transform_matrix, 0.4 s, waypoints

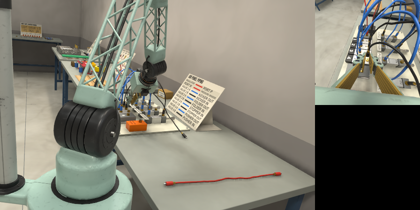R 750 -37 128, 62 34 -71, 47 -88 -2, 13. Base. Camera -617 -176 534, 96 -1 -29, 3 -99 13
matrix: 0.630 0.471 0.618 0.750 0.324 -0.882 0.342 -0.037 0.706 -0.016 -0.708 0.128; gripper: 0.013
base: 0.000 0.000 0.000

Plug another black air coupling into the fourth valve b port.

matrix: 0.624 0.461 0.630 0.754 0.325 -0.887 0.328 -0.037 0.710 0.000 -0.704 0.107; gripper: 0.000
